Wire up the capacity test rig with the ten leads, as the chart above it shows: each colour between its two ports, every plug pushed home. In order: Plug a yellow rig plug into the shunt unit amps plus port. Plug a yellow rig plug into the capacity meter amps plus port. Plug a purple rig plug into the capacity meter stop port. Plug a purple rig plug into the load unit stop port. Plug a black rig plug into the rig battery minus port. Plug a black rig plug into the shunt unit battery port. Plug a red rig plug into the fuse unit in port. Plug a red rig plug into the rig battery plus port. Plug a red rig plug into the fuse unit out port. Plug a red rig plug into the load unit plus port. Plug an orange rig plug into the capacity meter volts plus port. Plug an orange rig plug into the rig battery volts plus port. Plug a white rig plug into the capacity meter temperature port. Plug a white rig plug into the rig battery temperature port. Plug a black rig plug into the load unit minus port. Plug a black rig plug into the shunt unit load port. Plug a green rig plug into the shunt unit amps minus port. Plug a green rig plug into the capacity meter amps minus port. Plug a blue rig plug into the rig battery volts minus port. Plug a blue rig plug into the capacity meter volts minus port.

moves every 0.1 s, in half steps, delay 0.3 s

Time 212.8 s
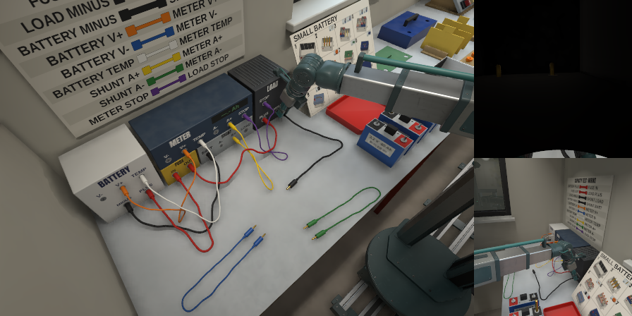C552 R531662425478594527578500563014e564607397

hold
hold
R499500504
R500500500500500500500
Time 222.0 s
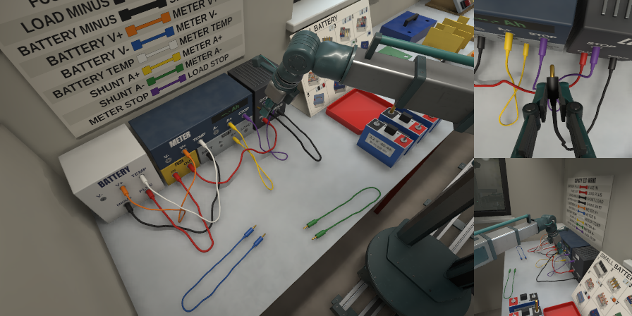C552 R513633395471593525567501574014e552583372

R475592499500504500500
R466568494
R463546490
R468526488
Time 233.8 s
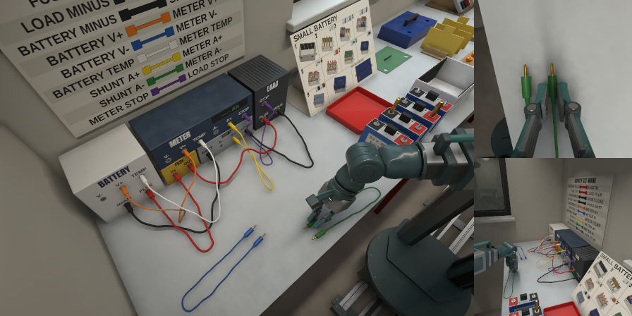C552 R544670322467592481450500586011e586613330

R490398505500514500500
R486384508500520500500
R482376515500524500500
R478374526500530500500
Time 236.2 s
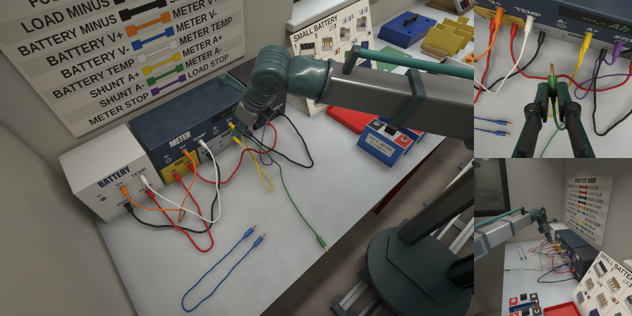C552 R492626369469593522558500581011e533576352

R482634525500524500500
R489632517
R493612512
R497588507
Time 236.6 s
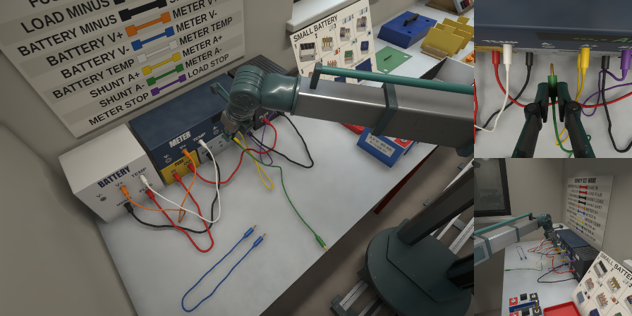C552 R484640377475593528574500567011e523589356

R498554506
R499528502
hold
hold
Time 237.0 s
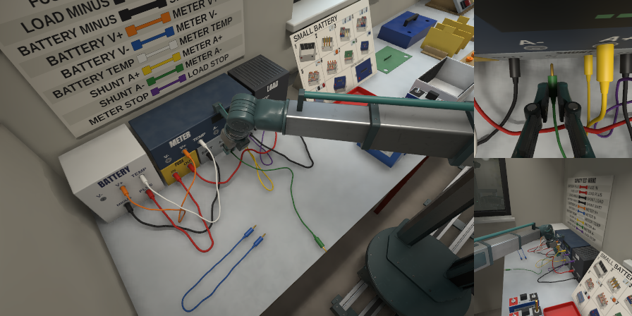C552 R482659380476593530578500562011e520605358

R500502500
hold
hold
hold
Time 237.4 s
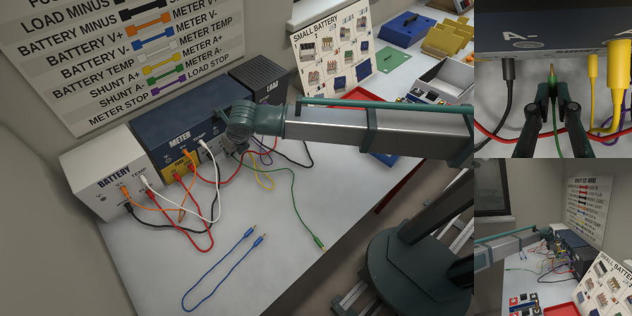C552 R482662380476593530578500562011e520608358

R497500503
R493500506
R490500509
R489500511
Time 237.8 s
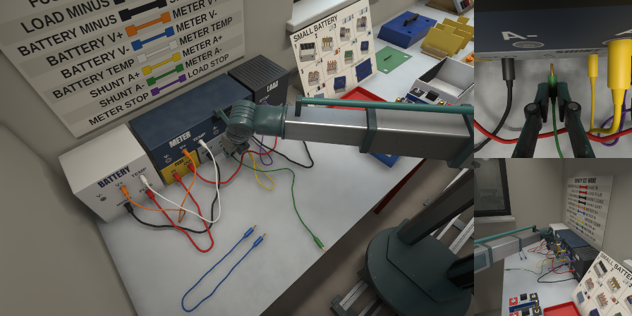C552 R482662380476593530578500562011e520608358

R489502511
R489502511
R491502514
R491502514
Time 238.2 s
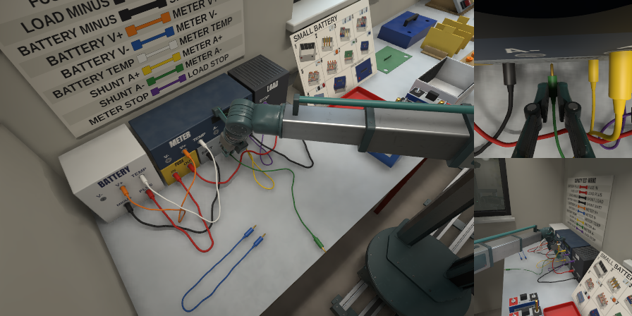C552 R481662382476593529578500562011e519608359

R490504515
R489504517
R489504517
R489504519
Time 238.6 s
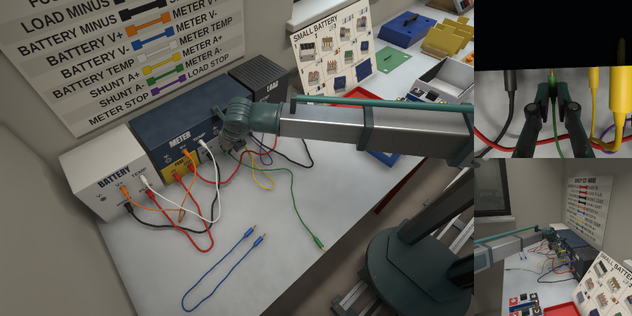C552 R480662383476593529578500563011e517608361

R488504521
R487506523
R490504520
R490504522
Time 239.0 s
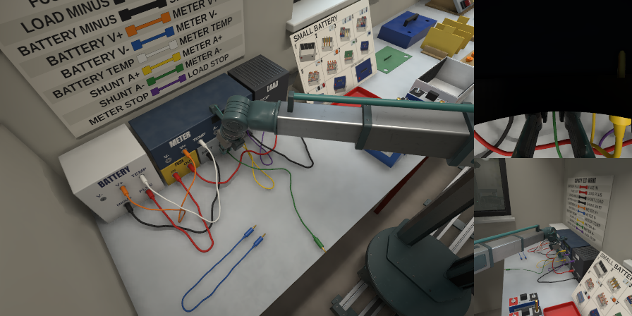C552 R479662384476593529578500563011e516608362

R499502502500500500500
hold
hold
hold
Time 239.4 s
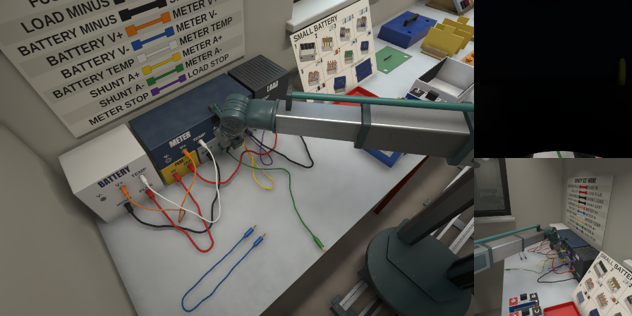C552 R478662385477593528578501563011e515608364

hold
hold
R500500500500500500500
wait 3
R500500500500500500515
R500500500500500500512
hold
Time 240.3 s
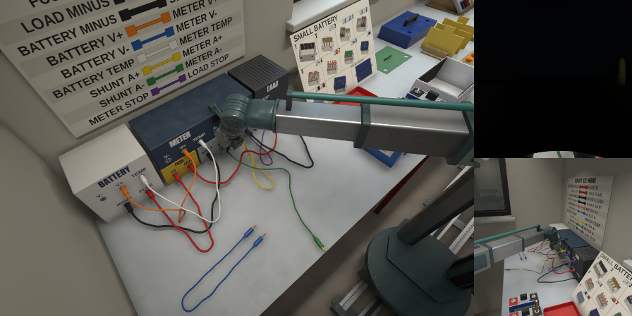C552 R478662385477593528578501563011e516607363

hold
hold
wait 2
R504484495
R511460489
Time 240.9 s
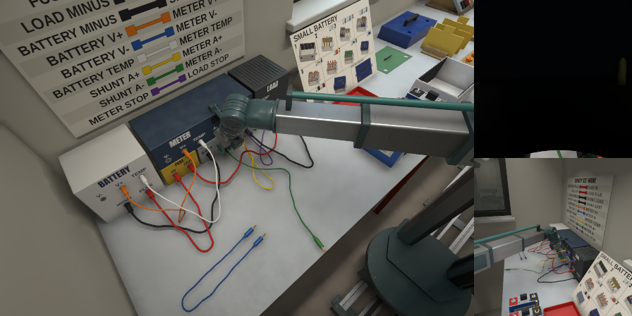C552 R478662385477593528578501563023e516607363

R517438478502490501500
R520426469502474501500
R524422460500454500500
R529424451500436500500
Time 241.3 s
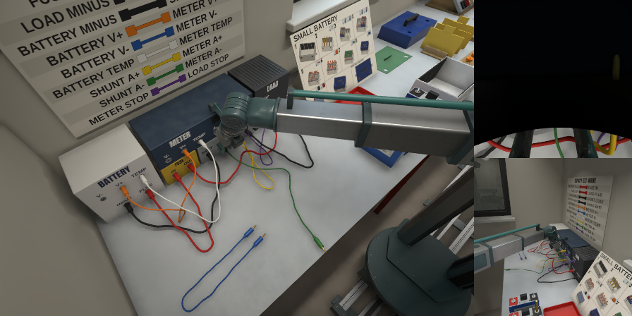C552 R479659384477593528578501563023e516606363

R534428442499426502500
R539436436499418502500
R546448429499416502500
R553466428499414502500
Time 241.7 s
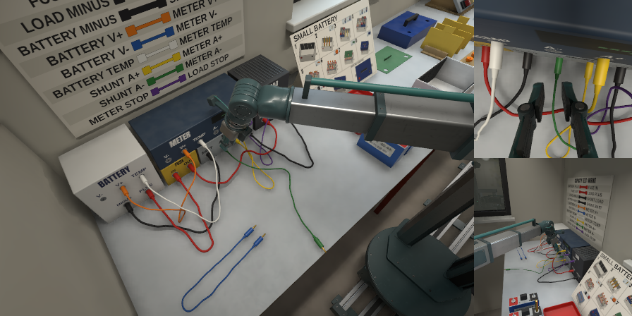C552 R483648378471593522561500579023e522596360

R558484430499414502500
R564500432499414502500
R566514433499414502500
R566526433499414502500
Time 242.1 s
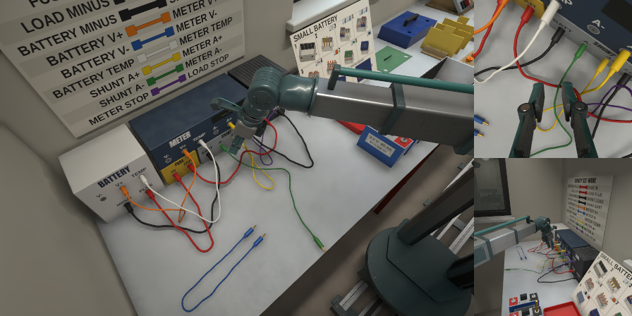C552 R490640367464593507522501598023e533589358

R567532429497414501500
R568534427498414499500
R568534425500414500500
R568536425500414500500
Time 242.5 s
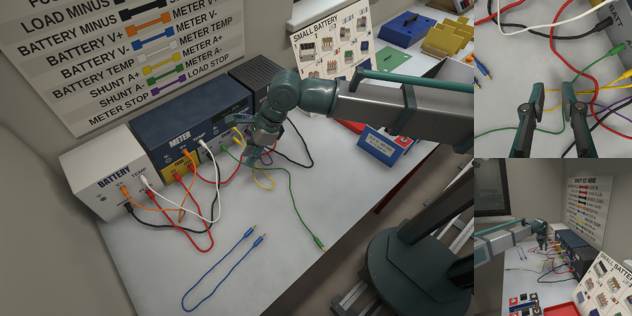C552 R501642357463593490477501597023e543590356

R568534427499414502500
R568532427497414501500
R568528427497414501500
R569526423497414501500
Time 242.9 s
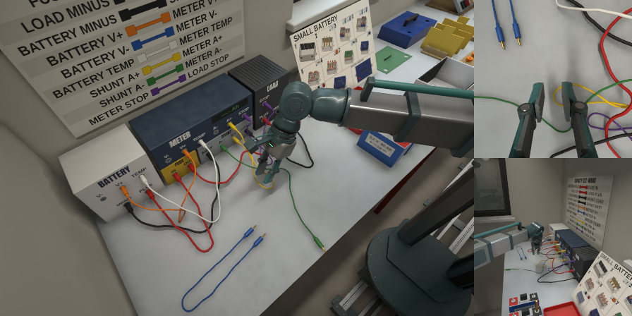C552 R511647346471593475437501578023e550594354

R572520422499414502500
R573514418500414500500
R573512418500414500500
R569514417500414500500
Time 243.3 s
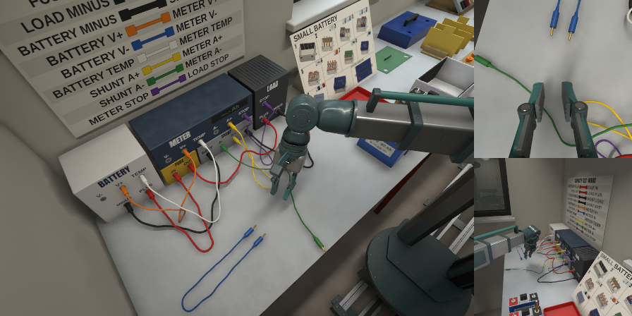C552 R521652335484592464409501542023e553598350

R568520421498414499500
R565526424498414499500
R561532435498422499500
R553534445497434501500
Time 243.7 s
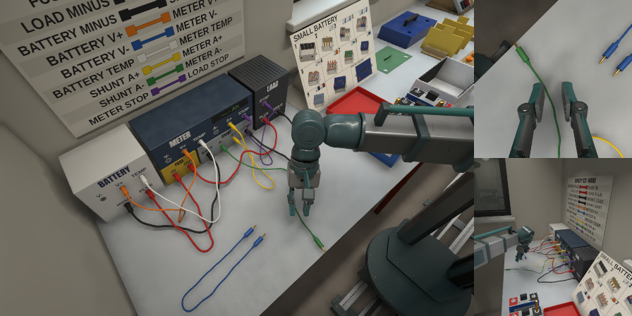C552 R532654323501592461400500498023e555600341

R537530463499454502500
R523520479500472500500
hold
hold
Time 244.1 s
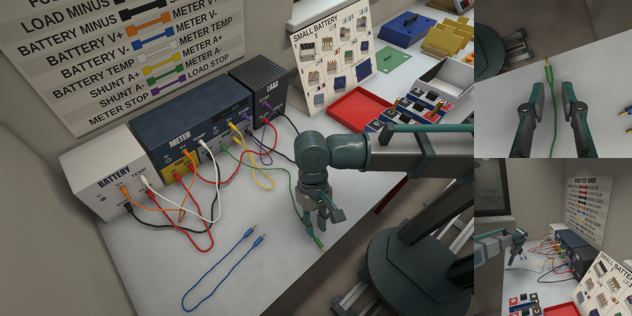C552 R540659313516592464409500459023e556604331

R500500500
hold
hold
R499512497500498500500
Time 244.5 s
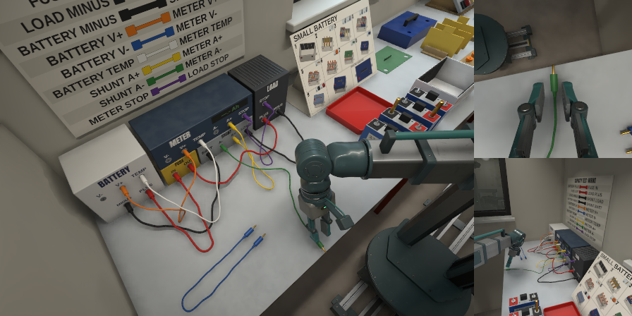C552 R542661312519592466413500451023e556606328

R496530492500496500500
R496542492500494500500
R498546495
R500538500
R499530502
R499520504
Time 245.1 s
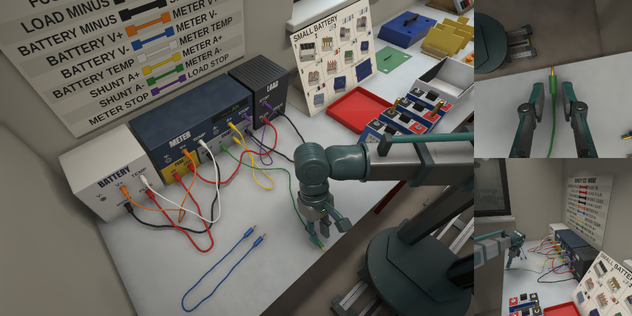C552 R542664311520592466413500450023e555609327

R499514502499500502477
R499508502
hold
hold
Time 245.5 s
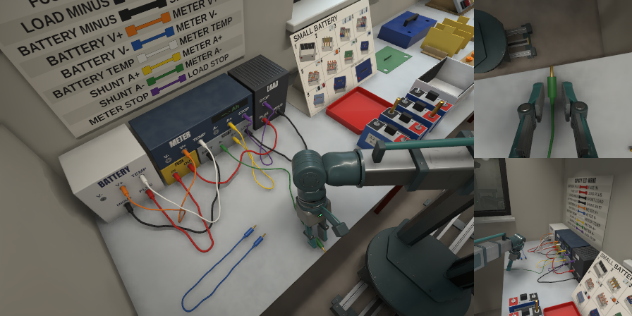C552 R542669311520592466414500449023e555613327

hold
hold
hold
R500492500
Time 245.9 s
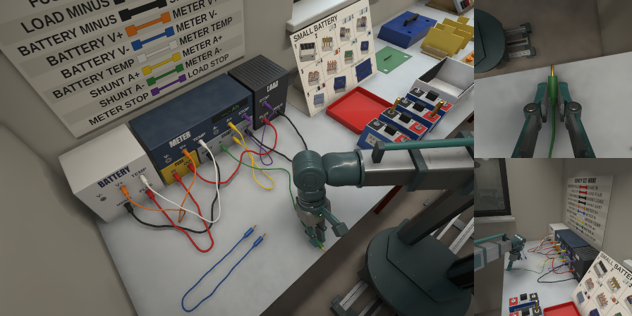C552 R542670311520592466414500449011e555614327

R500476500500502500500
R499450504500518500500
R495424507501542498500
R489404513501564498500
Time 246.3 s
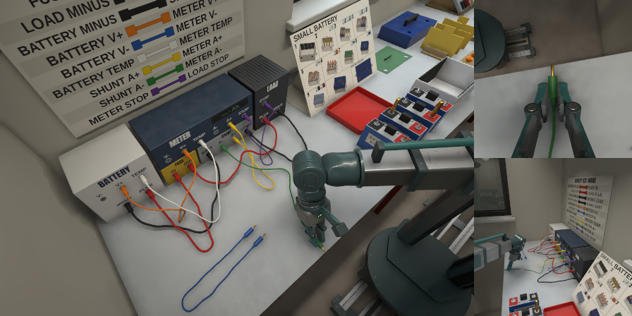C552 R542670311520592466414500449011e555614327

R484392515501576498500
R479390516500582500500
R477394517500584500500
R468406529500586500500
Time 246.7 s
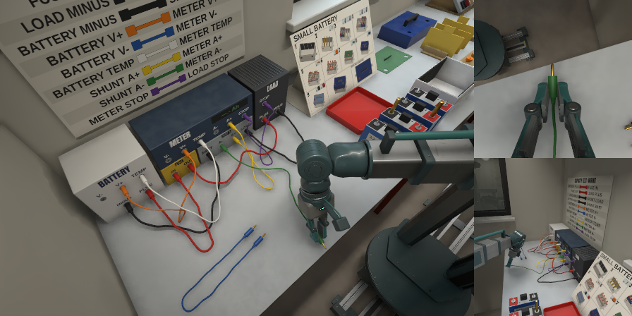C552 R541660312514592464407500463011e558606329

R458420544498586499500
R444444558498586499500
R434466569500584500500
R426484577501584498500
